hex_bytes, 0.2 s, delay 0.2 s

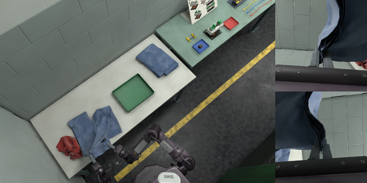R -213 1848 268, -84 4 53, -3 -100 2, 7. L -342 1846 175, -57 4 82, 3 100 -3, 8. Base. Camera 2206, 1 93 36, 100 -1 0

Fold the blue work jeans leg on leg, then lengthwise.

80A8A27F8800800800F3F8047557F9800800800F41800800800
